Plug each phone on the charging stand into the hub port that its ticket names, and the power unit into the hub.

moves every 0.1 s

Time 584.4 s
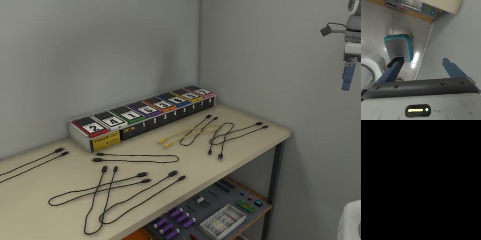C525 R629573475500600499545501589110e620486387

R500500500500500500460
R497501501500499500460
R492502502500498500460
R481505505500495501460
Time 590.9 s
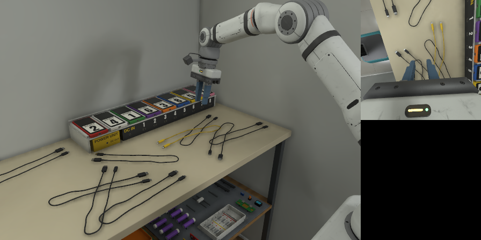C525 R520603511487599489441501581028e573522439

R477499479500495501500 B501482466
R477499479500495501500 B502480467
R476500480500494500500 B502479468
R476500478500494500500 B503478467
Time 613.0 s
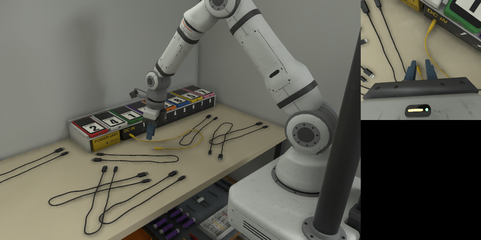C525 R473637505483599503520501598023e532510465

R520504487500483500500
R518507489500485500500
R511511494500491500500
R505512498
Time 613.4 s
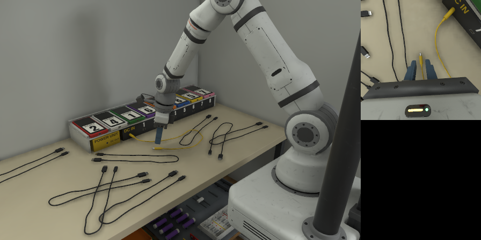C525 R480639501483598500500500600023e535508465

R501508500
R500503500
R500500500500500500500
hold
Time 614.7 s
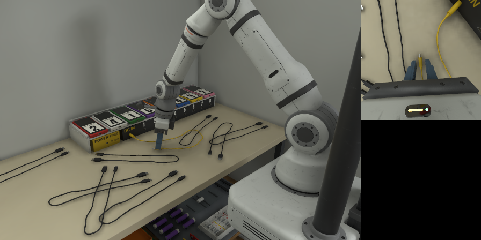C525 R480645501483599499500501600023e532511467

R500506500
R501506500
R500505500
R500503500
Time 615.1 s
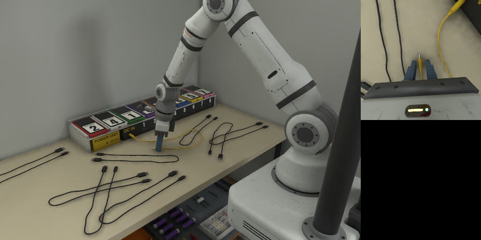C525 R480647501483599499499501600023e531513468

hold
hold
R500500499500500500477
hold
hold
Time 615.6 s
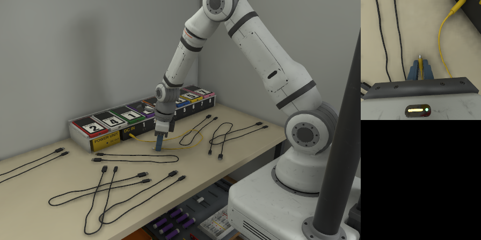C525 R480647501483599499499501600010e531513468

hold
hold
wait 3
R501495501500501500500
R500490500500503500500
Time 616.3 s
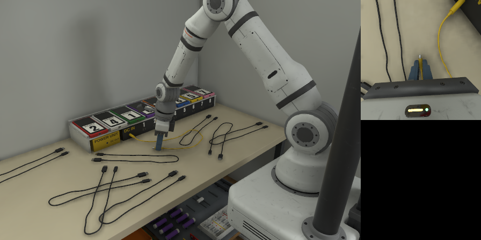C525 R480646501483599499500501600009e531513468

R497481499500507500500
R492477497500511500500
R481481496500514500500
R472491495500517500500
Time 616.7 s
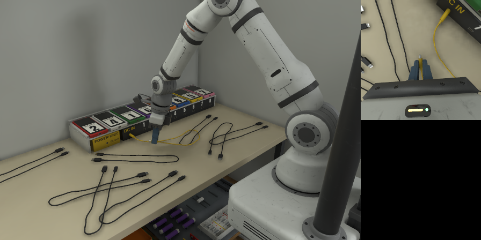C525 R475639500483599502516501599009e533509464

R465499494500518500500
R464501493500518500500
R463502493500518500500
R462502492500519500500
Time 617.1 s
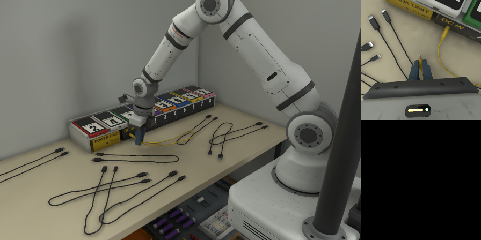C525 R462639498484599506537500593009e525513461

R463504492500519500500
R465504492500518501500
R465503495500518501500
R464503498500518500500
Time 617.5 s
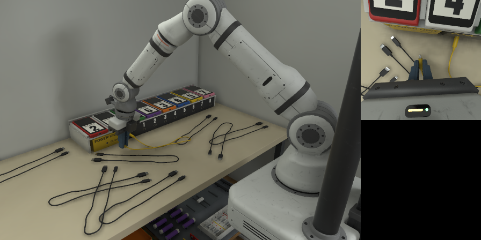C525 R446641495487599510562501578009e517520458

R467505505500516500500
R473508512500513500500
R482507514500508501500
R489504511500505501500
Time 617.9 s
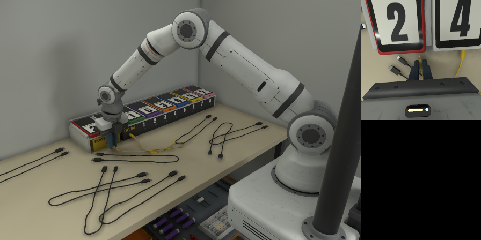C525 R437643499489599512573500568009e510529460

R495501505
hold
hold
R500499500
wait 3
R500499501
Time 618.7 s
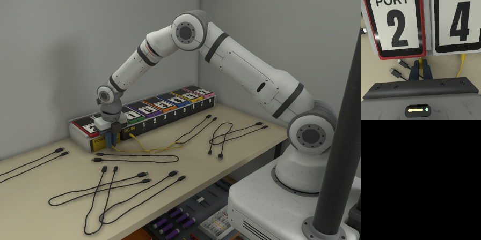C525 R435643500488599512575501567009e509530460

R499499502
R499499502
R499499502
hold
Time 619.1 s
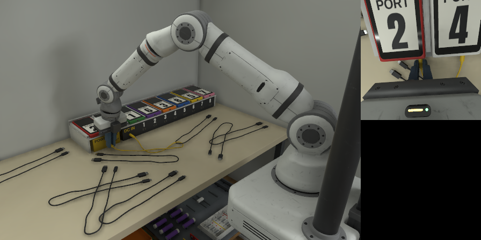C525 R435643501488599512575501567009e509531461

R500499501
R500500501
R499500501
R499500501
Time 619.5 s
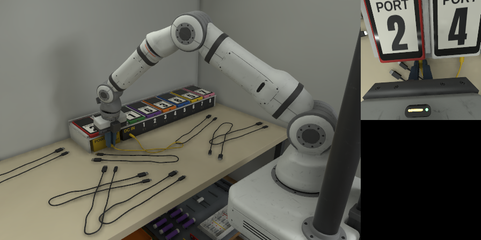C525 R435643502488599512575501567009e509531461

R499500501
R499500502
R499499503
R498499503
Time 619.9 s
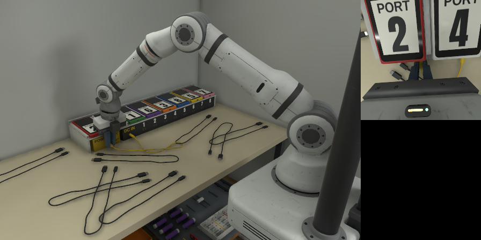C525 R434643502488599511574501567009e509532461

hold
R498499503
hold
R498499504
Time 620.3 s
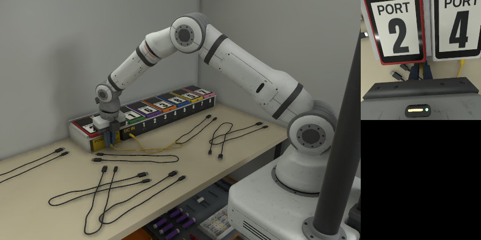C525 R434643502489599511574501567009e509532461

R498499504
R497499505
hold
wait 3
R497500505
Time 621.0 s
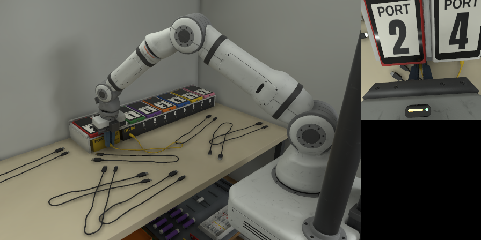C525 R433643502489599511574501567009e508533462

hold
R497500505
hold
R497500504
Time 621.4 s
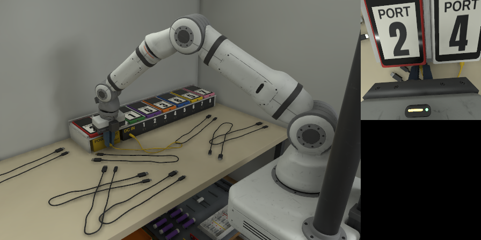C525 R433643503489599511574501567009e508533462

hold
hold
hold
R499500502
R500499501
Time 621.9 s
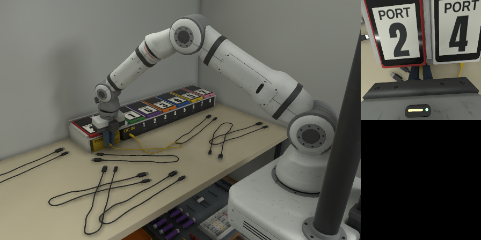C525 R433643503488599511575501567009e508533462

R501499500
R502499499
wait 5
R501499500500500500500
hold
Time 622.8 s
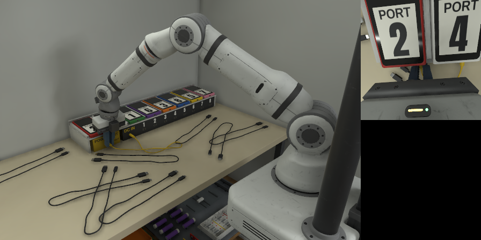C525 R433643503488599512574501567009e508532462

hold
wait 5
R500500500500500500515
R500500500500500500513
hold
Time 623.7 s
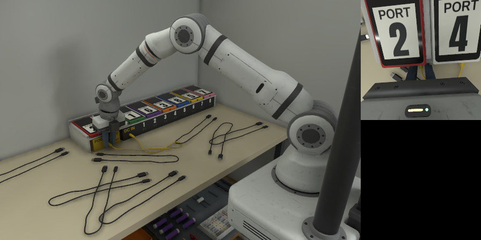C525 R433643503488599512574501567022e508533462

hold
hold
hold
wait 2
R502495499
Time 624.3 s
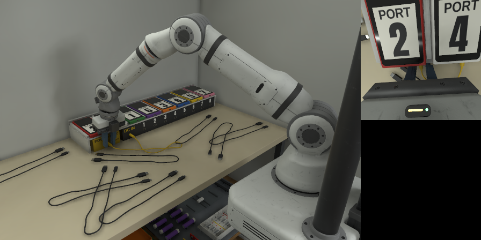C525 R433643503488599512574501567022e508533462

R503490497
R502485495501496500505
R499485493501491499500
R497488493500486500500
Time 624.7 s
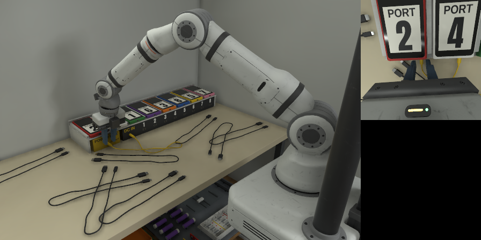C525 R433639502487598512572501569024e510529460

R496494493499484500497
R496497492500483500500
R494498491500482500500
R494499491500482500500
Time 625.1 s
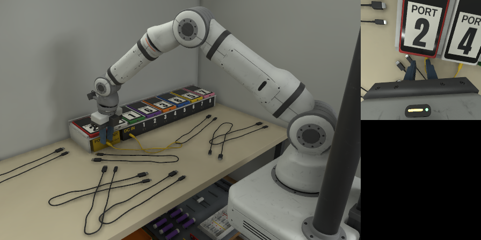C525 R431637498485598508552501585024e510528459

R494500492500482500500
R494501492500482500500
R494501492500482500500
R495501492500482500500
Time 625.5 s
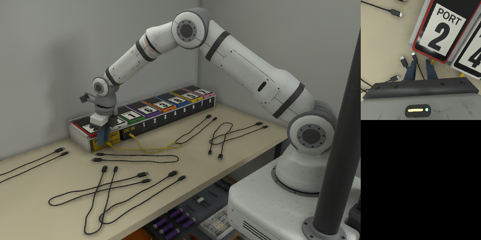C525 R429637495483599504529501596024e510529459

R495502491500482500500
R496504491500484500500
R497506493500487500500
R498509496500492500500
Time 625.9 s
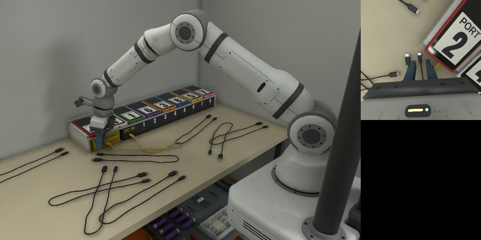C525 R427639492483599501507501600024e508530459

R500510498
R501508500
R501503500
hold
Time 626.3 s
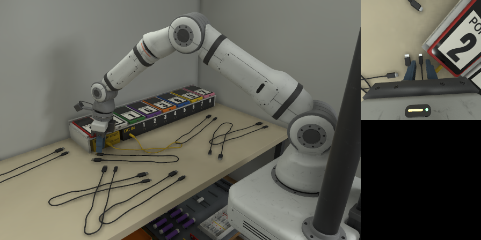C525 R427642491483599500504501600024e508532459

hold
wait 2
R500502501
R500504501
R500506501
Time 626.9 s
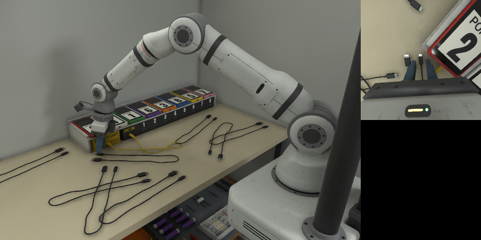C525 R427642491483599500505501600024e507532459

R500506500
R500506500
R500505499
R500505500
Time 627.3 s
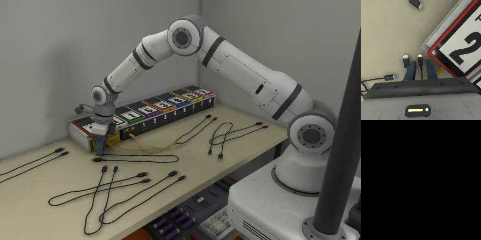C525 R427645492483599500505501600024e507534459

R500505500
R500504500
R500503500
hold
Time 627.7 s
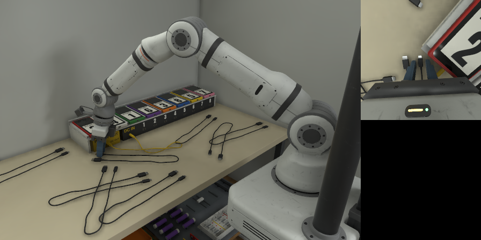C525 R427646492483599500505501600024e506535460

hold
hold
R501500500500500500476
hold
hold
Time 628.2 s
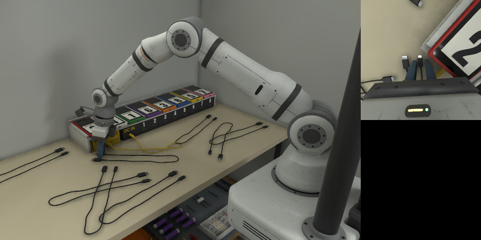C525 R427647492483599500505501600019e506535460

hold
hold
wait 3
R500496500
R500492500500502500500
